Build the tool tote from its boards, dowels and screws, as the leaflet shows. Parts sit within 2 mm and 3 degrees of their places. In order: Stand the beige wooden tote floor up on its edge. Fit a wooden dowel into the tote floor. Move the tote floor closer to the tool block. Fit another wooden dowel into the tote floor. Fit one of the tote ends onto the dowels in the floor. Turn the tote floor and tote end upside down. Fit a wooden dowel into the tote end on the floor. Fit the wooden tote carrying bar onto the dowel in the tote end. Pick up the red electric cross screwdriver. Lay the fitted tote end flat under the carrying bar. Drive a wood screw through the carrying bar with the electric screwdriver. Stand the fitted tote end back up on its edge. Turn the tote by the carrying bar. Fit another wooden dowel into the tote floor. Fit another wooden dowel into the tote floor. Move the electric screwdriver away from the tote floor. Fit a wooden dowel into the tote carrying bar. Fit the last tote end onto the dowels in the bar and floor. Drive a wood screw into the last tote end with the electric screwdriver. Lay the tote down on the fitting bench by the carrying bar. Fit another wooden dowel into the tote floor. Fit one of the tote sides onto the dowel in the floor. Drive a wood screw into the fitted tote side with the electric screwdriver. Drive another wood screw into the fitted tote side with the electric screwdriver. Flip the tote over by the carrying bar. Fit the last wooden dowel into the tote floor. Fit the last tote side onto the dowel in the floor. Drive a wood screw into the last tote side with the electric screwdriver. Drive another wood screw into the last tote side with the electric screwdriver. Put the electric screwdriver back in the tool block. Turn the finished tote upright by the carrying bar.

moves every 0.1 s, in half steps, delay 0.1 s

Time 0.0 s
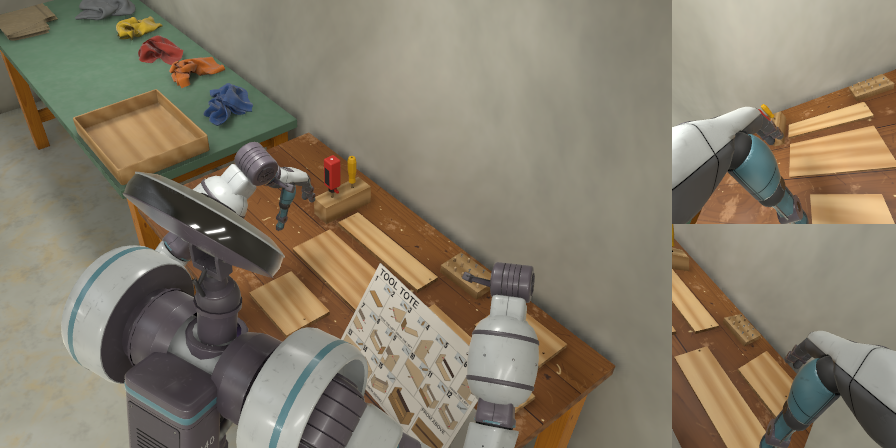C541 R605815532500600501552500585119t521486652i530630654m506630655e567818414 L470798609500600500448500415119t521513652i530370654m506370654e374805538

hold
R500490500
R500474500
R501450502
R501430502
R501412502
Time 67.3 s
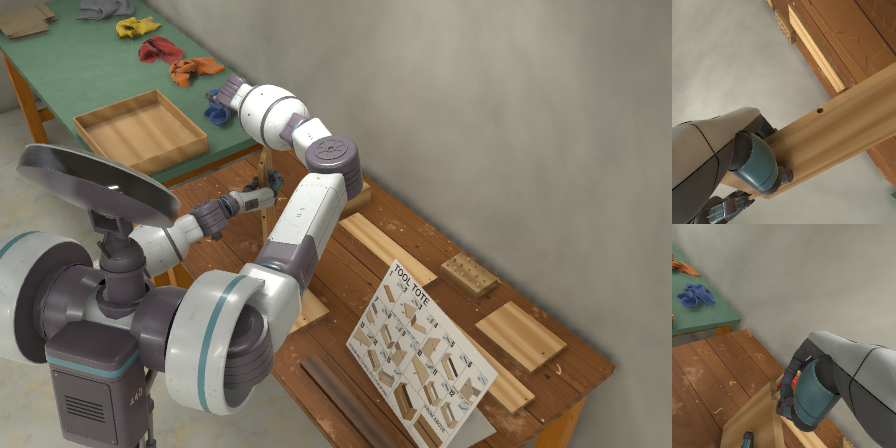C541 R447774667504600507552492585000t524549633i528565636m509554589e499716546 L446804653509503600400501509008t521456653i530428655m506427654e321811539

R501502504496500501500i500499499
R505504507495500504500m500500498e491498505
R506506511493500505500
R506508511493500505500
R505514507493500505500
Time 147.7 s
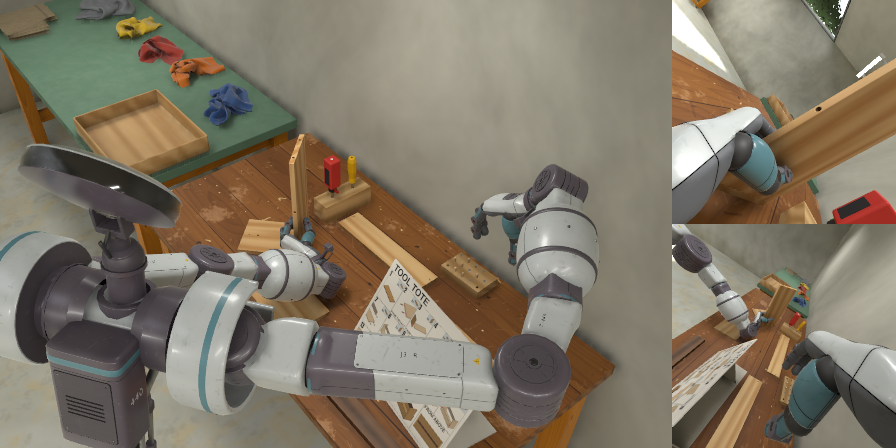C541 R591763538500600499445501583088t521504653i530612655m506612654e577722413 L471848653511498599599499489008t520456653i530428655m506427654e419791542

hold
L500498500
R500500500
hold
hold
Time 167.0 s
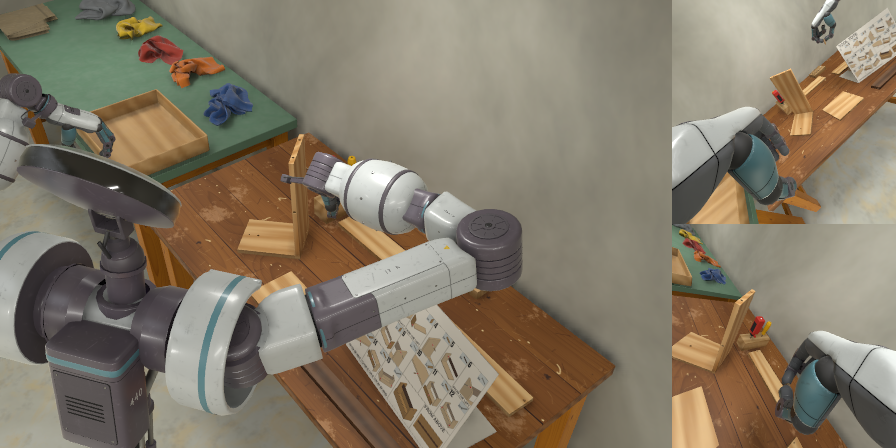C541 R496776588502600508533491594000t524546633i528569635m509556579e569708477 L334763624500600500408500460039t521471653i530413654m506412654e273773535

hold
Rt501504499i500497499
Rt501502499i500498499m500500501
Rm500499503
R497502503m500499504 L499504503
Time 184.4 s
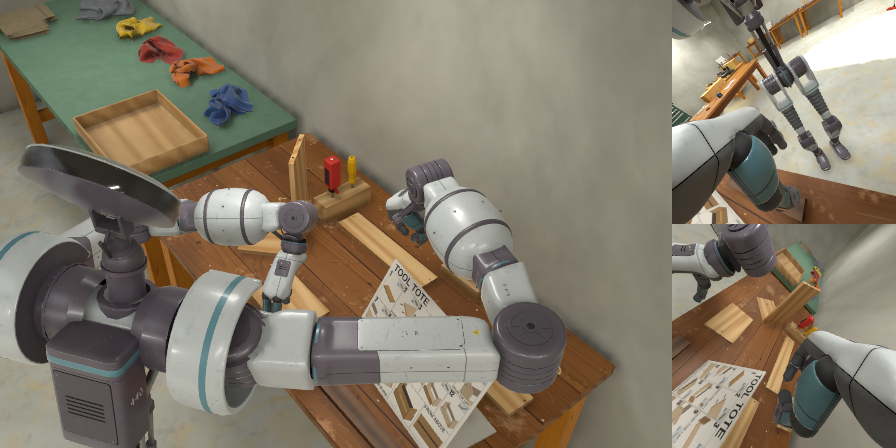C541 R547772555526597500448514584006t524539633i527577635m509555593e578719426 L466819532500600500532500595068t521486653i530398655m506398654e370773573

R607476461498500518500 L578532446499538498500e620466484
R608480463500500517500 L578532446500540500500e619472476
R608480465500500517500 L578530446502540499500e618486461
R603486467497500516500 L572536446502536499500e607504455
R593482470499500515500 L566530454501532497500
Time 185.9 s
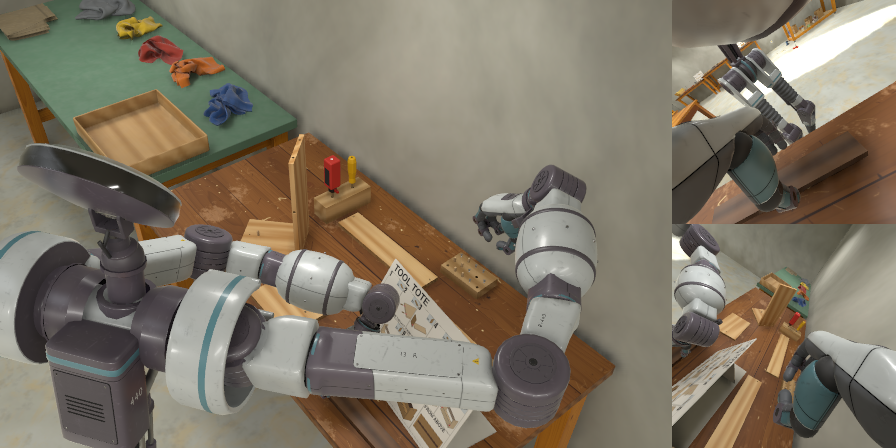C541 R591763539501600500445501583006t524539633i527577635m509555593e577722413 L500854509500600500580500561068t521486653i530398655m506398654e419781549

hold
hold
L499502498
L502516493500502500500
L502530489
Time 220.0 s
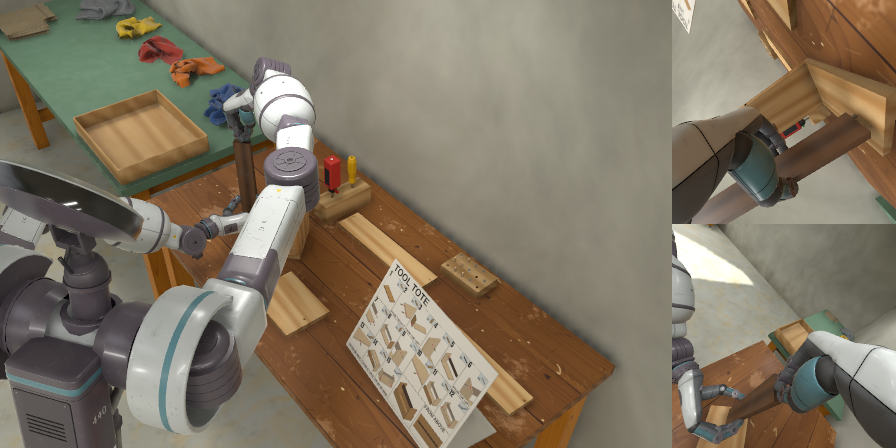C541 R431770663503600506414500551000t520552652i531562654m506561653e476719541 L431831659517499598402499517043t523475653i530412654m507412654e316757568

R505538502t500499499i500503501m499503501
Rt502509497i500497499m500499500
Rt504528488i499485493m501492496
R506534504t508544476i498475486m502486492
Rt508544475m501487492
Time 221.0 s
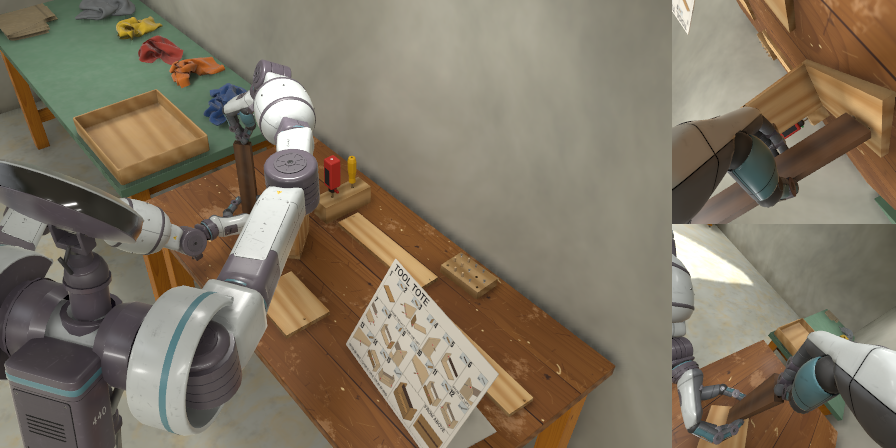C541 R431772663503600506414500551000t517558649i530554650m506565655e476721541 L431832658517499598402499517043t523475653i530412654m508411654e316758568

R506556504 L501506504
R506558504 L501508504
R506556504
hold
hold
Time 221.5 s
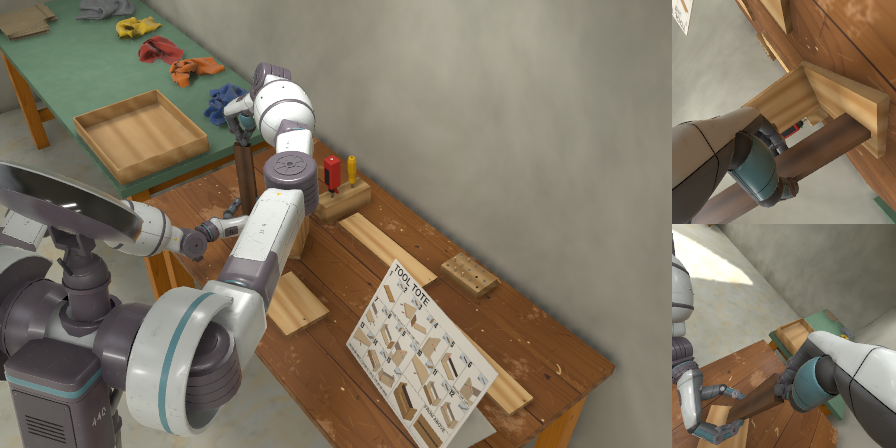C541 R431774662503600506414500551000t517559649i530554650m506565655e476722541 L431833658517499599401499517043t523475653i530412654m507411654e317759567

hold
R506554504
R506556504 L501502504
R507556506
R507558506 L502504506
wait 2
R507532506
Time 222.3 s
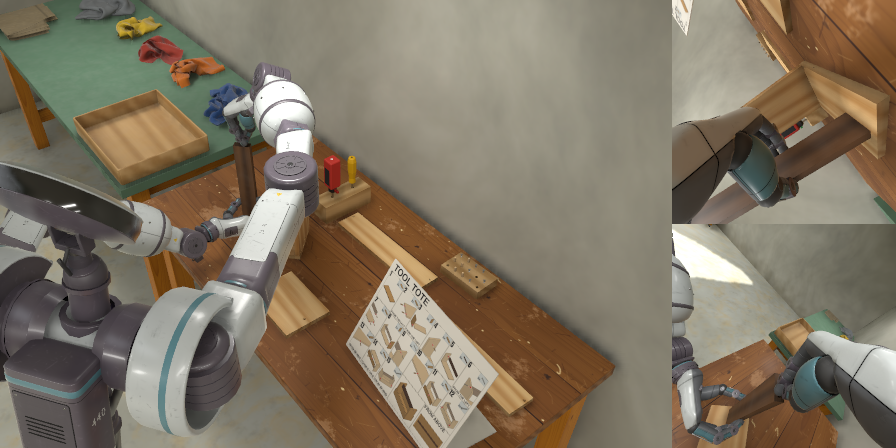C541 R431774662503600506414500551000t517559649i530554650m506565655e476722541 L431833658517498599401499517043t523475653i530412654m507411654e317759567

R507504506
R505476507e502478499
R502454506e497466499
R500454500i498478487m501482490e495470498
R500484496
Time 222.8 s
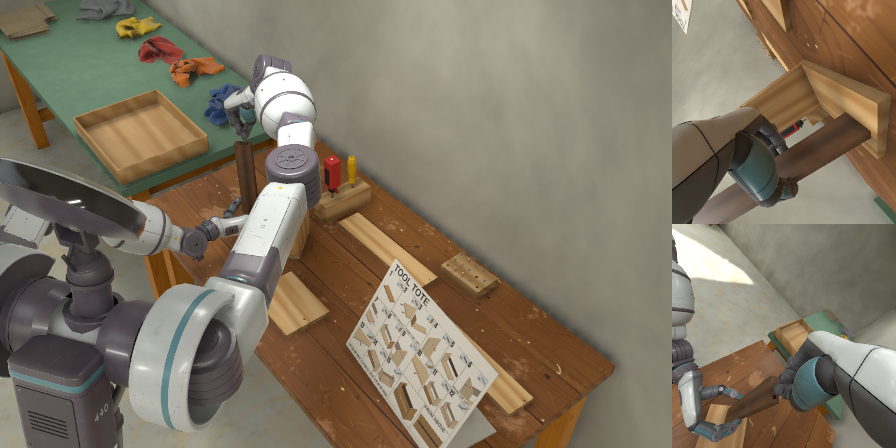C541 R431767664504600506414501551000t517559649i530555651m506565655e477718541 L431833659517499598402499517043t522475653i530412654m507412654e316759568

hold
hold
hold
Rt510534480i499480488m501484491
R499510498t508528485i500484491m500486493 L499506496
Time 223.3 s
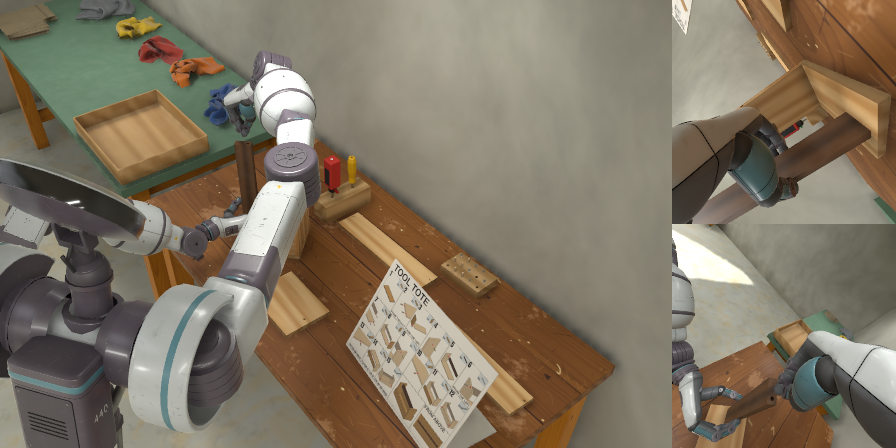C541 R431766663504600506414500551000t517559649i530555651m506565655e476717541 L431833659517499598402499517043t523475653i530412654m507412654e316759568

R499514496t507522489i500488494m500489495
Rt506515493i502493497m501492497
R499510498t506506497i505499500m502496498
Rt505501499i505502502m502498499
Rt502494501i501507503m501500500
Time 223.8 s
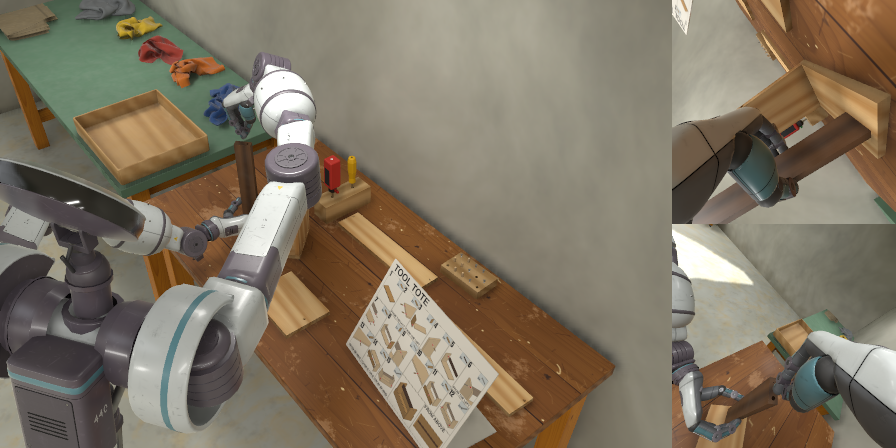C541 R431767663504600506414500551000t517559649i532555651m503565655e477717541 L431833659517499598402499517043t523475653i530412654m507412654e316759568

Rt501492502i501509504m501501501
R500506500i502508503m500501501
R499504492t501493502 L506502498501500502500
R497498475t501503499i500497499m500498499 L513496495501500508500
R500490453t504523491i498485493m501491495 L525486493501500515500e514478510
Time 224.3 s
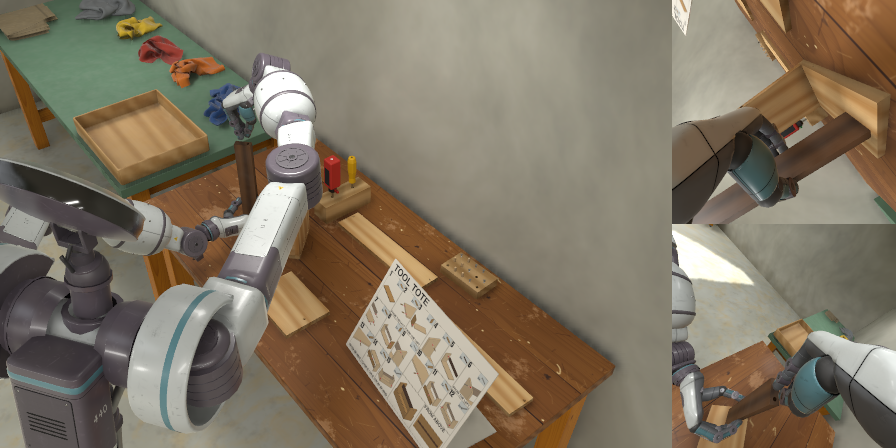C541 R431767662504600505414501551000t518551650i533562655m504567656e478717541 L431833659517498598402498517043t523475653i530412654m507412654e316759568

R501482429t507539480i497476486m502485491 L535476491504500522500e522464513
R511478410499502498500t507538478i496478486m502486491 L545470490505500526500t504450481m499517494e528458517
R530478403499506496500t506526485i498488492m503489494 L547472489503500526500e532456518
R551480408497510491500t505518490i501490494m503490495 L547474489502500527500e539452520
R568478419496512489500t505511494i505495498m503492497 L550474490502500527500e549446518
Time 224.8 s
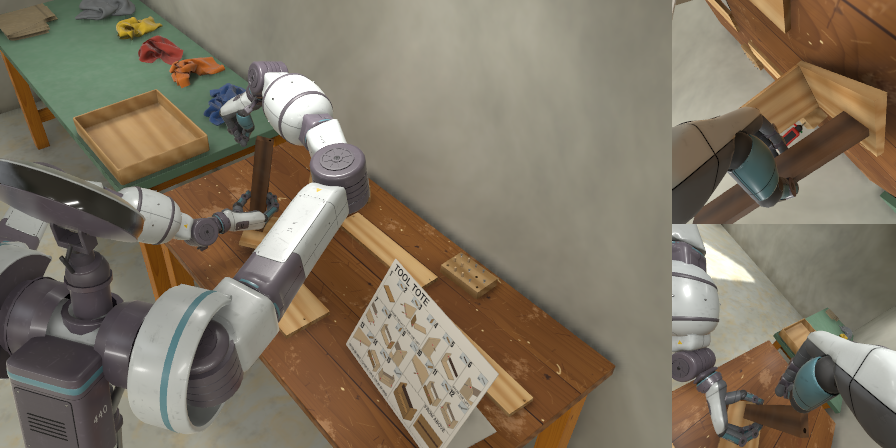C541 R434762642508600506416503553000t514562647i527554650m502566654e502710530 L440827657518498598404477517043t523475653i529412654m506412654e321750571

R575480425495514487500t505505497i506499501m503493498 L552476491504500528500e555448516
R580482428494516485500t503499499i507504503m502496499 L552480491504498528500e554458514
R582480427494516485500t499491502i503510504m501499500 L553484489503498526500e551466511
R580478428494514485500t498488503i502512504m501501501 L553486489502500527500e555468509
R580480429494514485500 L554488491502500529500e558468506
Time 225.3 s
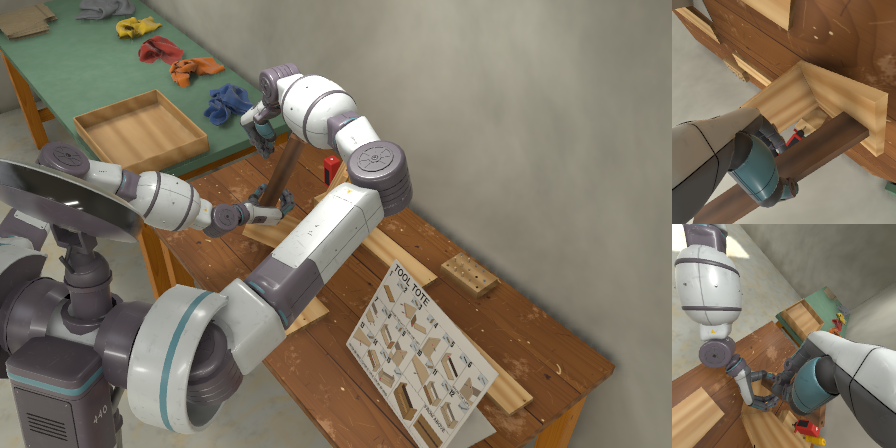C541 R454756623521598501424515564000t518559647i534557653m503565655e522698514 L452820655517498598412455514043t522475653i529412654m506412654e334738575

R580486429495514487500 L556492490502500529500e563470504
R585490430496514489500t501503500i499497500m500498499 L556496490503500526500e567474503
R585492430497512491500t504523491i497484493m501491495 L556498490503500526500e571476501
R585496430497512493500t507539481i496473486m502485492 L556502490502498529500e574480498
R585500430499510496500t507537480i496477487m502485492 L556504490502498529500e575484495
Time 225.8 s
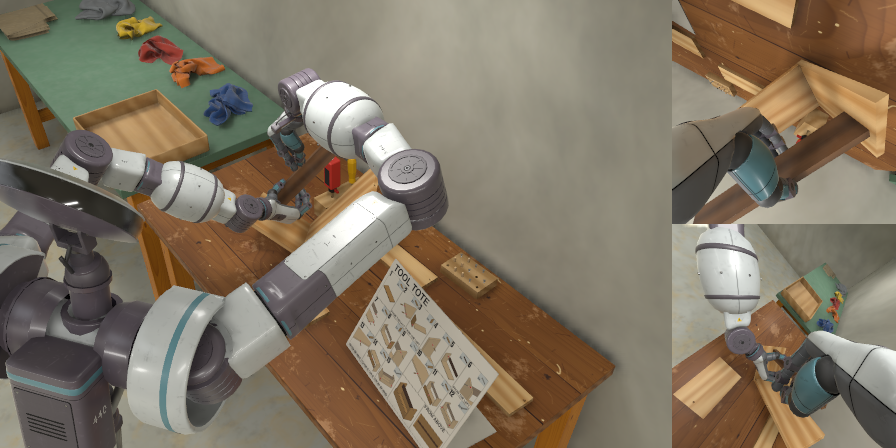C541 R475753604531595496434524571000t518559647i535556652m504564654e536691496 L466816653518498598426434512043t522475653i529412654m506412654e349731576

R587504431499510498500t504523488i498488494m503488494 L554508491502498527500e574488492
R588510433500510500500t504515492i502487494m503490495 L553512489502500527500e575496489
R586508434500510500500t504509495i506493498m504490496 L554514491502500529500e574502487
R586510434501508502500t504504497i507498500m504490496 L552518491504498528500e574510485
R588514433501508504500t503498500i507503502m504493497 L546510491503498525500e561512486
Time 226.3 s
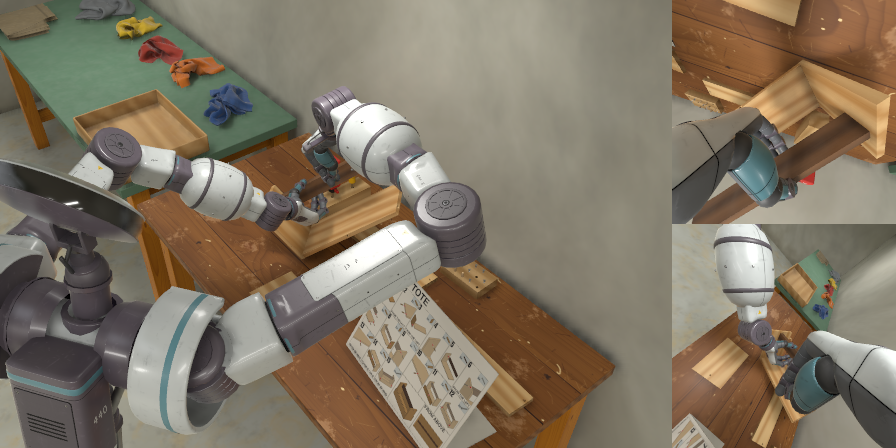C541 R497754586531595495441524577000t516563646i530555652m502568656e550692474 L480817650519498598444418509043t521476653i529412654m506412654e367728573

R589510435502508506500t498490502i502509503m502497499 L534490494501498519500e537504490
R589510435502506510500t497487503i501511503m501499499 L518468497500498513500e509496497
R587514436500504513500i502509503 L508448499e486492503
R588512433501504515500t497490503 L498432501e469490507
R589514430503504518500t499502499i500498499m501497499 L490434497e459496509
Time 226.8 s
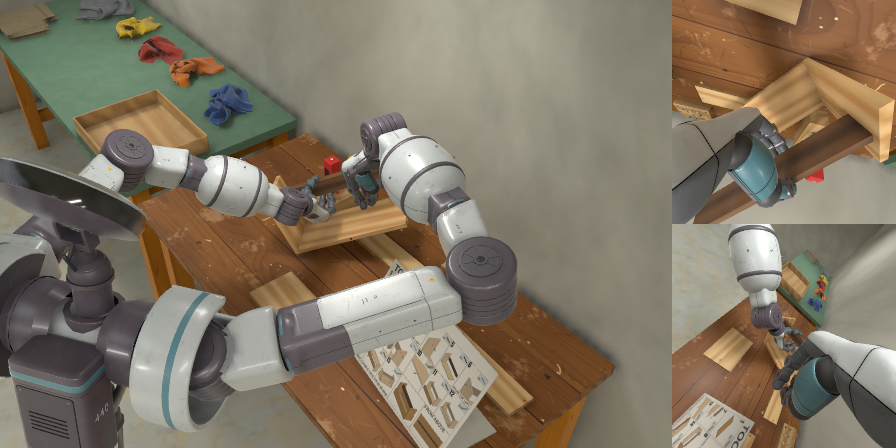C541 R520758570523597496443517581000t516552648i535564655m504565655e561702449 L487811650518499598455411508043t519474653i530412654m506410655e375728572

R594520431503504520500t503522492i497484494m501491496 L476440494e448492511
R595520435503504520500t506538481i496474487m502486492 L459436492
R590520437503504518500t506536480i495477488m502485492 L437432491502498499500
R581518442502504516500t503525486i498488494m503487493 L419436490501494497500
R565514450503504514500t503518490i502489495m504488495 L405446486501488497500
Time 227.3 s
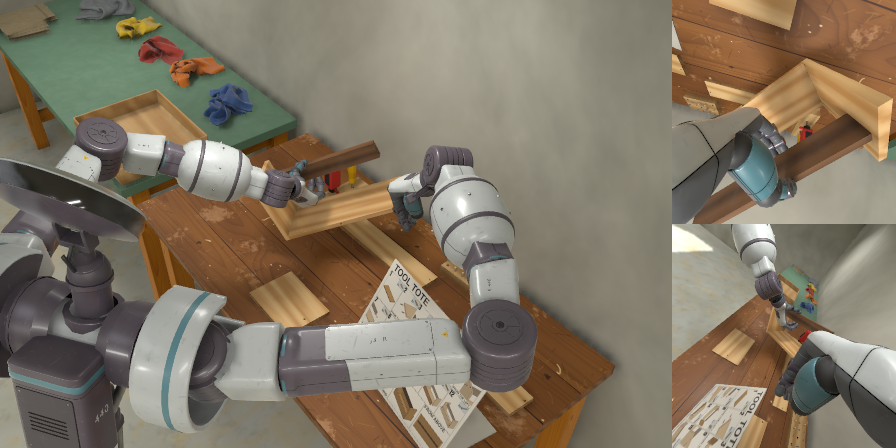C541 R543762553506600499444504583000t514561646i528553651m502566655e565714424 L477795648517499598455411507043t520474653i530412654m506410654e361722575

R546510464502502510500t504512493i506494498m504490495 L398462485501478497500e430470502
R528508479500500506500t503506496i507499500m503492496 L396476483499472498500e442478500
R514504493t502500499i507504502m502494498 L398482485499468498500e449484500
Rt499493502i502510504m501497499 L396486485501466497500e451490499
Rt498490503i501512504m501498500 L394488484502466499500e452492498
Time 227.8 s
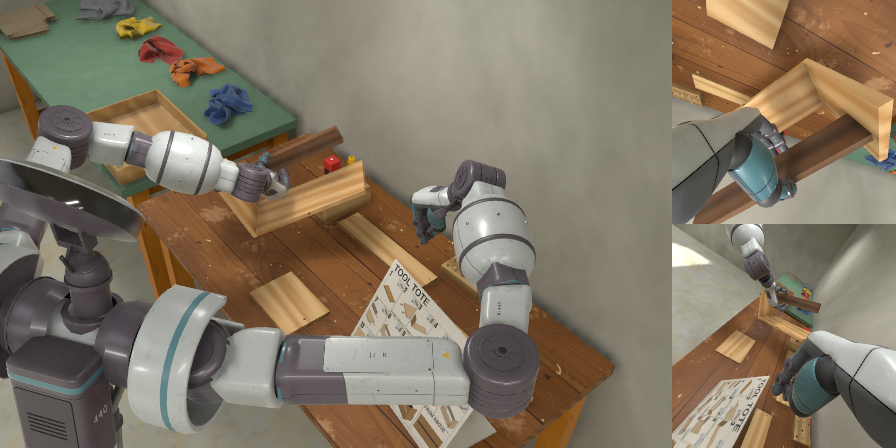C541 R552764547499600500445499583000t516559646i534554652m503566655e565718415 L450787644497500600455411499043t520474653i530412654m506410655e343714575

L394484484502466499500e454490496
Ri499503501 L392484485501466497500e454490496
R499502496t500503499i498496499m501498498 L394486484501466497500e453494494
Rt502522491i497483493m501492495 L394488484501466497500e453496494
Rt505538480i497473486m502486492 L394484486501466497500e454494491
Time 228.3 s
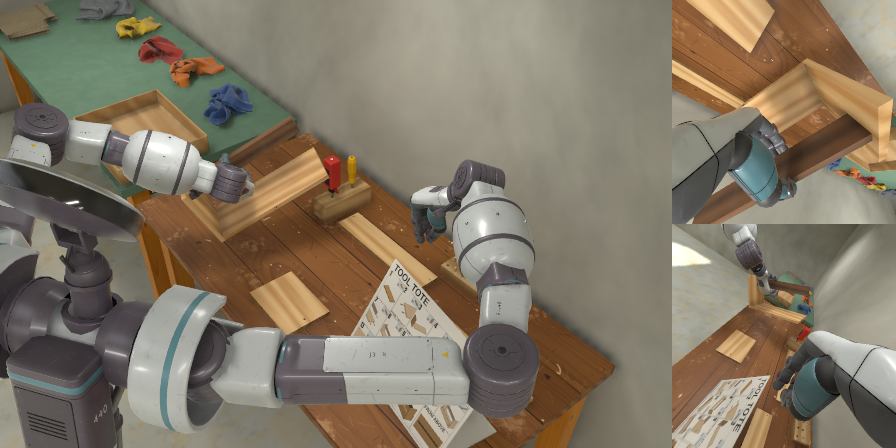C541 R552764547500600500445500583000t515552648i533562655m504565655e565718415 L422784640470499595457411486043t520474653i530412654m506410655e330712574

Rt504532483i496480489m501487493 L392488485502464499500e454494491
Rt502521488i498493496m503488494 L397486487502466499500e456496491
Rt502514493i503497499m504490496 L405486486502468499500t509451481m500520493e456496491
Rt503508496i505500501m503492497 L421490489502474499500e463498492
Rt502502499i505504503m503494498 L443492491502480499500e474498495
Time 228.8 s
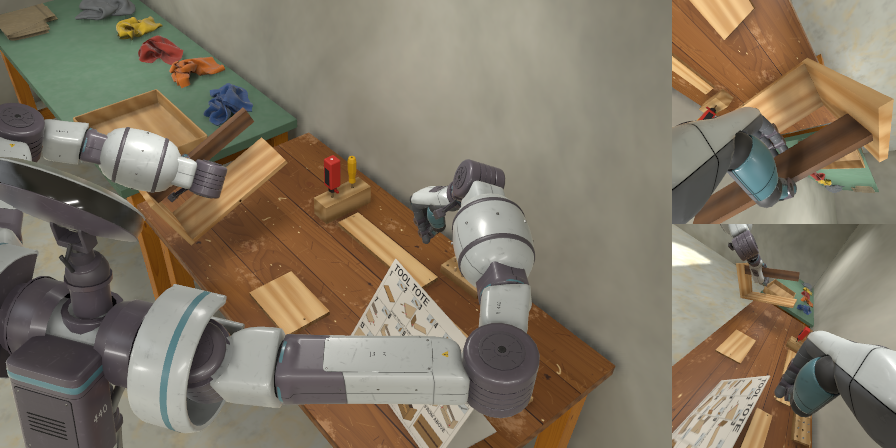C541 R552764547500600500445500583000t515560646i531550650m503567656e565718415 L394780636444499583463411474043t520474653i530412654m506410655e316710572

Rt500495502i502510505m501496499 L466494494502488499500e483500496
Rt499490503i501512505m501498500 L486494497e493498498
Le497500499
hold
Ri499501500 L500496500503498497500
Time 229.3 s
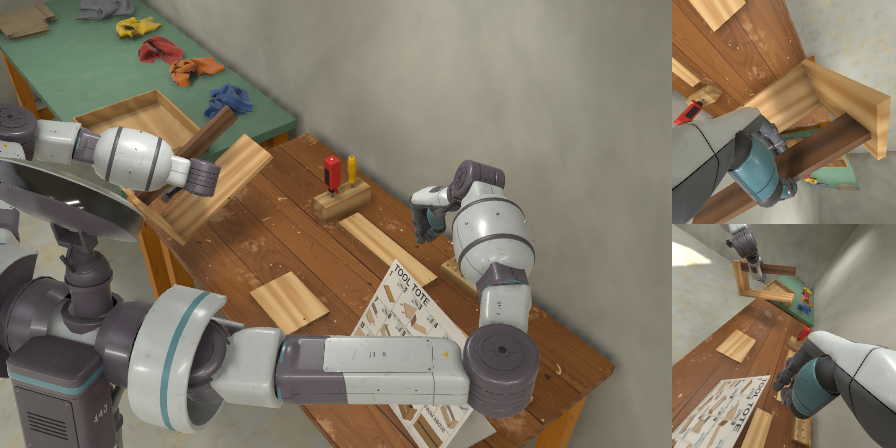C541 R552764547500600500445500583000t516552648i534562655m504566656e565718415 L389780635440499580465411472043t521474653i530411654m506410654e314710571

Rt501514495i498490496m501494497
Rt505531486i497479489m502488493
Rt507541477i497473484m503484490
Rt506532482i499480488m502486492
R501496497t506525487i504487493m502488494 L501496497
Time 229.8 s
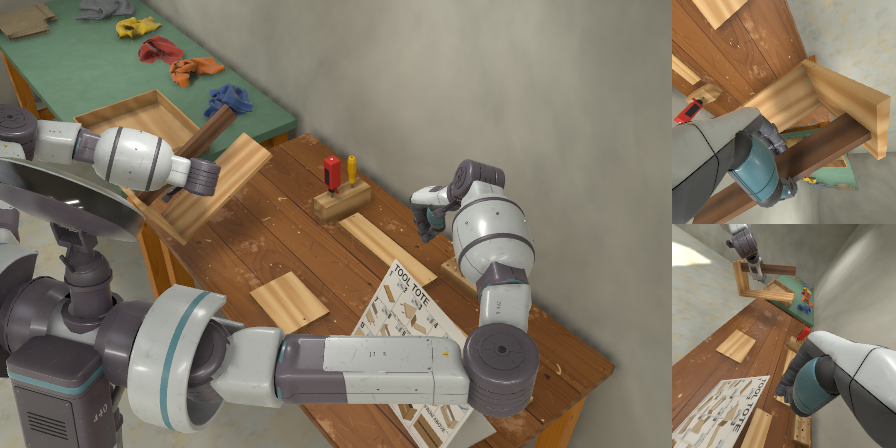C541 R552764547500600500445500583000t513560646i528549648m502567655e565718415 L389780636439499579464411471043t521474653i530411654m506410654e314710571

R501492497t505517491i503497499m503489495 L500494496
R501492497t504511494i504502502m503492496
Rt503504498i505505504m503494498
Rt501497501i503511506m502496499
Rt500491503i501513506m502498500
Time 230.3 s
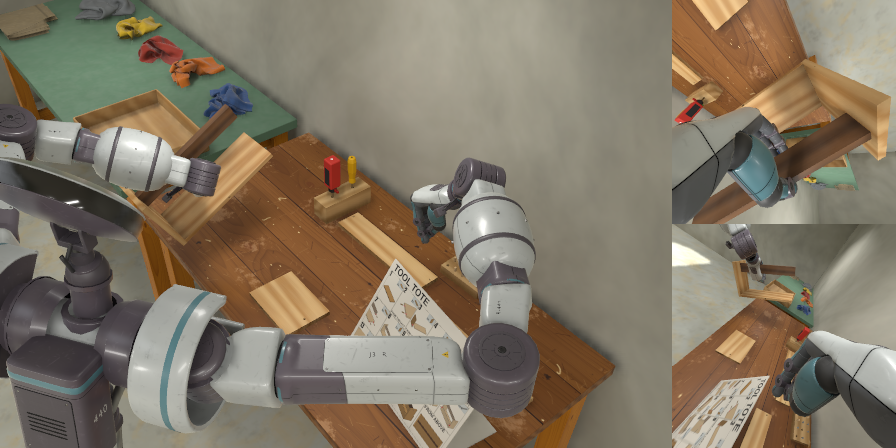C541 R552763547500600500445500583000t515559647i533554652m503567656e565718415 L389780635439499579464411472043t521474653i530411654m506410654e314710571

Rt500492502i500509503
hold
R499498498t499496501i499501500
Rt501516493i498488494m500493496 B501501499
Rt505534484i497477487m501487492 B505505497
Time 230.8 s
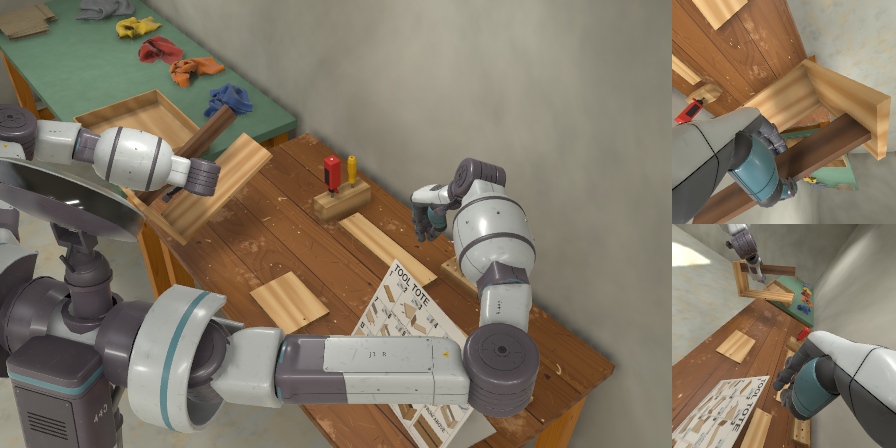C541 R552763547500600500445500583000t515551648i533562655m504566656e565718415 L389780635439499579464411472043t521474653i530411654m506410654e314710571

Rt507540478i497473485m502485491 B511511494
Rt505530484i499484491m503487492 B517517490
Rt505522488i502489495m504487494 B523522487
Rt504516492i503495498m504489495 B528526484
Rt503510495i504499500m503492497 B533530482
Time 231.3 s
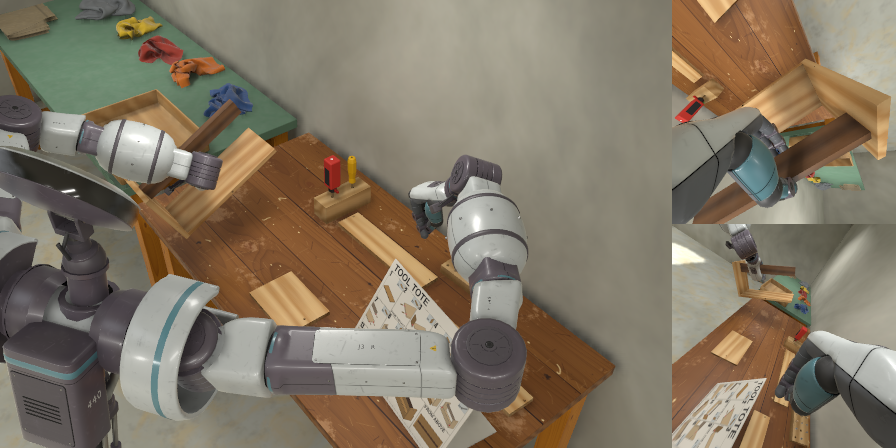C541 R551763551500600500448500585000t513560646i527552650m502567656e560718419 L391780644441499581463411473043t521474653i530411654m506410654e313710581

Rt502503498i504503502m503494498 B536533480
Rt500496501i501510505m502496499 B539536479
Rt499490503i501512506m501498500 B540537478
B541538477
B541538477
